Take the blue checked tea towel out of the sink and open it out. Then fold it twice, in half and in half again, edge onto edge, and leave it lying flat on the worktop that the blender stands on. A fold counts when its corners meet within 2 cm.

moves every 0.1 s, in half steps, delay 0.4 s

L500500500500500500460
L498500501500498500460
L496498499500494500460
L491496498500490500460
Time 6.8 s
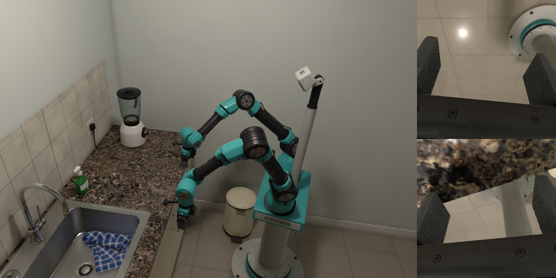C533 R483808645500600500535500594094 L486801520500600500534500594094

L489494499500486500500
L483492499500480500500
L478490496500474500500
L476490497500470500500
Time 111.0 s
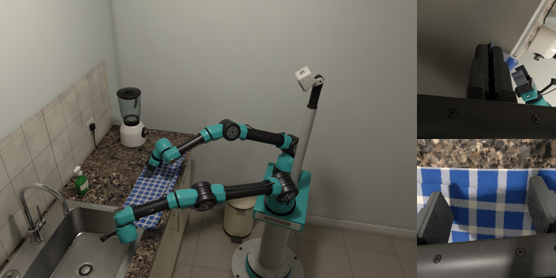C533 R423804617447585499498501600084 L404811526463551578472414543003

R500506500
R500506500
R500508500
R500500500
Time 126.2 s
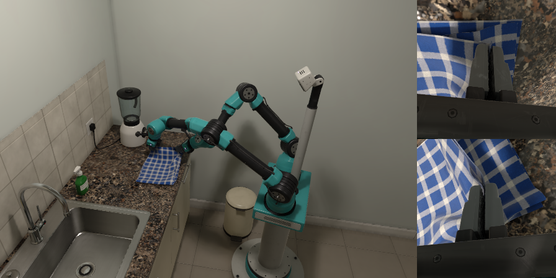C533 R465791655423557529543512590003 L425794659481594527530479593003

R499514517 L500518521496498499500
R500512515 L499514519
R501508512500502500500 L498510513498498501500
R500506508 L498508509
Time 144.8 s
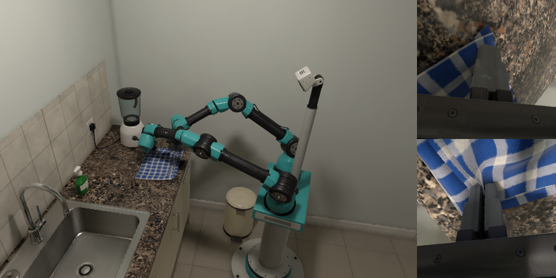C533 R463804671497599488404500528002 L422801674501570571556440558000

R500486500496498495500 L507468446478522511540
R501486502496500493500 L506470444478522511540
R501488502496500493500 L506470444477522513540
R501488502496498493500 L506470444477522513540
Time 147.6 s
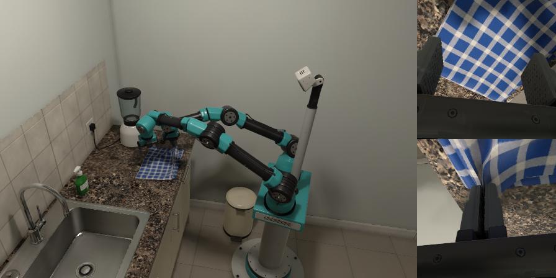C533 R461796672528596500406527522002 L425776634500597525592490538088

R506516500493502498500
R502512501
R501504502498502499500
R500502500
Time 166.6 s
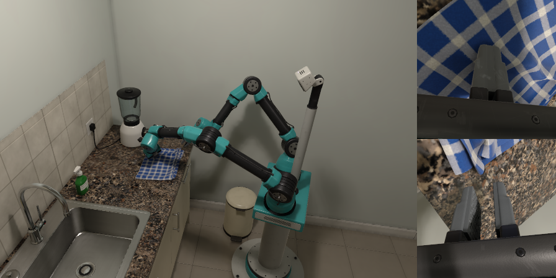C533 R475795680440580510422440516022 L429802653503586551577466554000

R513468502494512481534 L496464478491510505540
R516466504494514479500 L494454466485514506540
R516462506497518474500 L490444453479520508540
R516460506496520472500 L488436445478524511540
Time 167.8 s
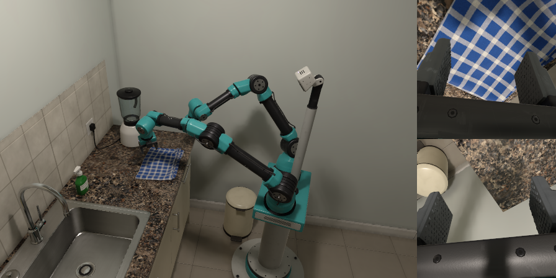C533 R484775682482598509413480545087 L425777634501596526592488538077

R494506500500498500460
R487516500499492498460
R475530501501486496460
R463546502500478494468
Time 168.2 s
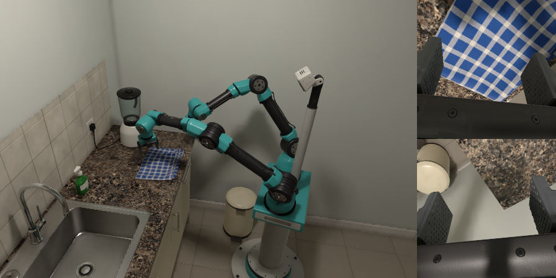C533 R484775683483598509413481546087 L425776634501597525592489537088

R459556502498476492500
R461556501498476492500
R466550499498478494500
R472546498497480497500
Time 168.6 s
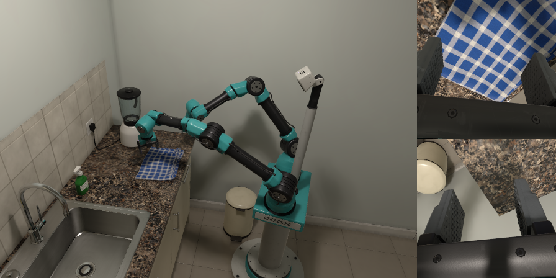C533 R480779683484598508409482539053 L425776634501597525592489538088

R480536497497486497500
R487522500498492499500
R494512500
R498504501500498500500
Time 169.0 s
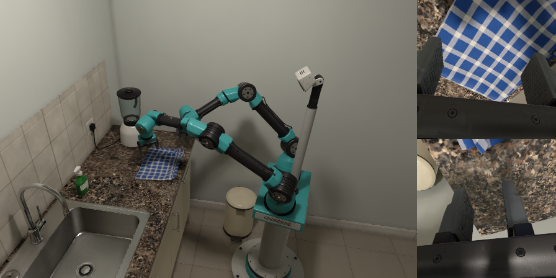C533 R472791683488599504403488523034 L425776634501597525592489538088

hold
hold
R499500498
R503502489499500498500
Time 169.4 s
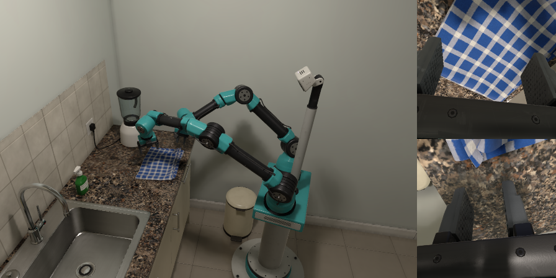C533 R470795683489599502402489517034 L425776634501597525592489538088

R506506477499500496500
R510508464500500494500
R512510455500500492500
R513512452498500492500
R511514459498500492500
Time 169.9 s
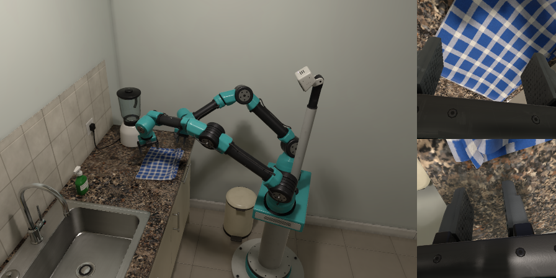C533 R470796682490599502402490517034 L425776634501597525592489538088

R509520468498500492500
R506524477498500494500
R500524487501500496500
R499522496
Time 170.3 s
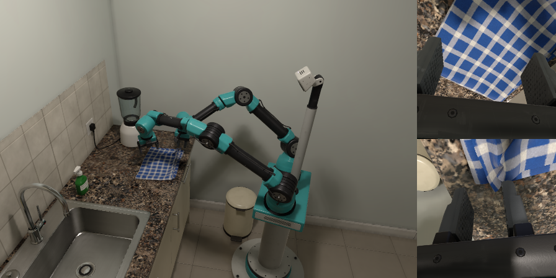C533 R472798673495600501402495517034 L425776634501597525592489538088

R496518499
R494512500
R492508502
R494506502
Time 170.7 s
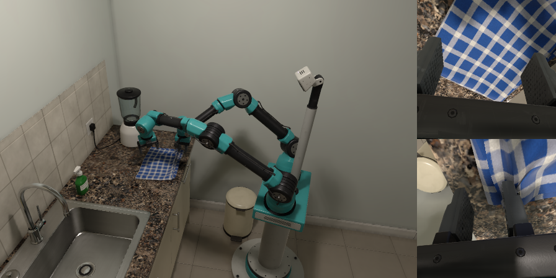C533 R473802668500600500401500517034 L425776634501597525592489538088

hold
hold
hold
hold
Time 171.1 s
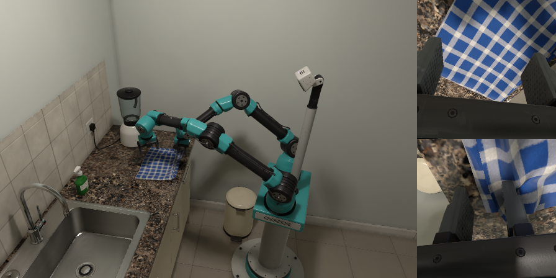C533 R472805668500600501401500517034 L425776634501597525592489538088

R500502500
R500504500
R500506500
R500506500
hold
R500504500
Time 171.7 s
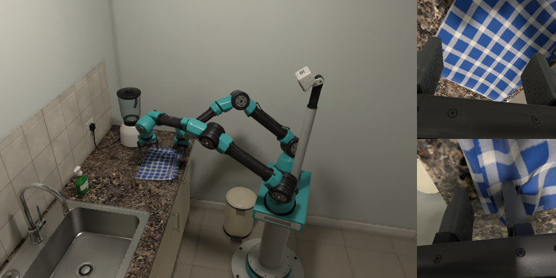C533 R472806668500600501401500517034 L425776634501597525592489538088

R500506500
hold
R500500500
hold
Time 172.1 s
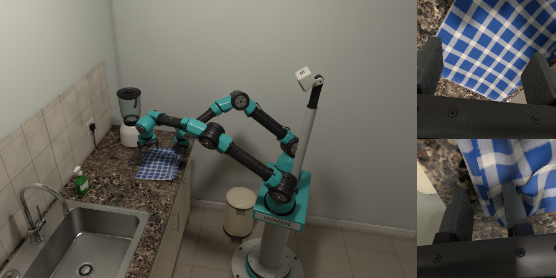C533 R472807668500600501401500517034 L425776634501597525592489538088

hold
hold
hold
hold
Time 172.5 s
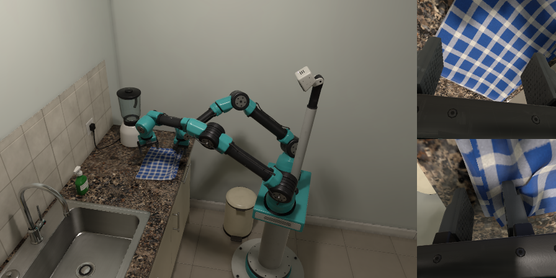C533 R472807668500600501401500517034 L425776634501597525592489538088

R504500501
R509500502
R509500502
R508500500
R508502500
R508502500
hold
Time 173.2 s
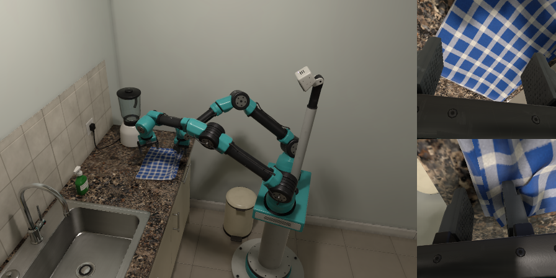C533 R473807668500600501401500517034 L425776634501597525592489538088

hold
hold
R502500499 L500504508504496499460
L499508519510492497460
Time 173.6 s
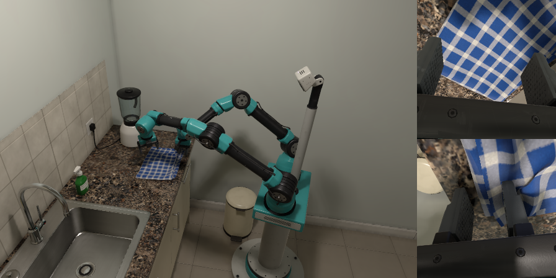C533 R474807668500600501401500517034 L425776634501597525592489538088

L499516534515488494460
L500520544519484492460
L501524552522480491460
L501522552526478490460
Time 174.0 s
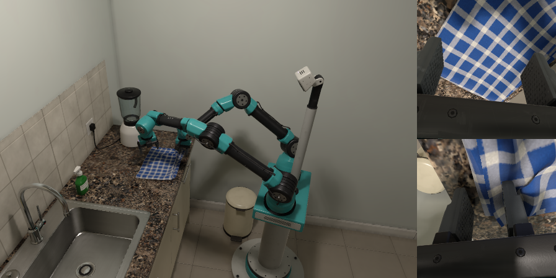C533 R475807668500600501401500517034 L425777635501596527591488539083

L499524554526478490460
L499524554526478490460
L500526556526478490466
L499524552524480491500
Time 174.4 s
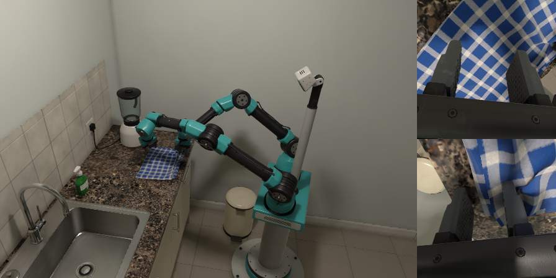C533 R475807668500600501401500517034 L425781645503591542584476548047

L499526552522480491500
L500526550521482492500
L503528545517486493500
L504532543511490495500
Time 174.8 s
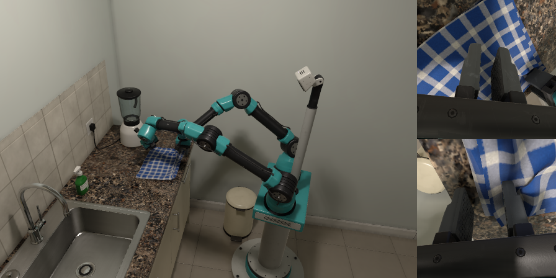C533 R475807668500600501401500517034 L425786657501581559573460555011

L505534538507492496500
L505532532507494496500
L501528518
L501524510502498499500
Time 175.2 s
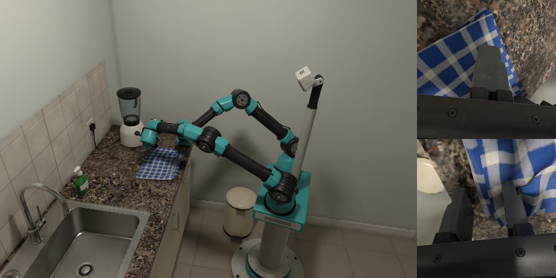C533 R475807668500600501401500517034 L425792667498573569564448557000

L502518506
L501510502
hold
hold
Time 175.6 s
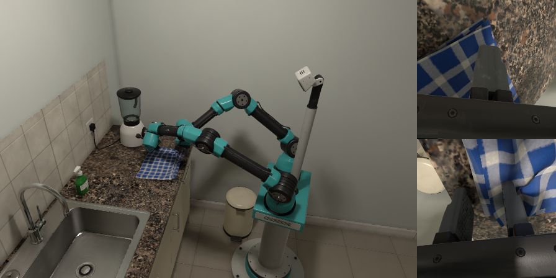C533 R475807668500600501401500517034 L426799673497570571561445557000

L500500500
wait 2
L500504500
L500506500
L500508500
L500506500
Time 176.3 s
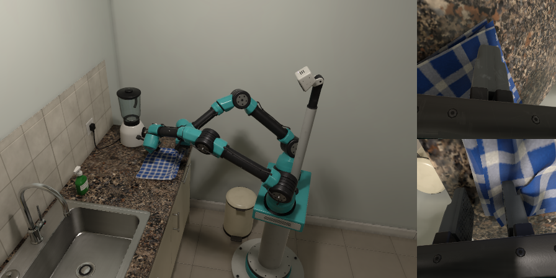C533 R475807668500600501401500517034 L426801674497570572560444557000

L500508500
L500508500
L500508500
L500508500
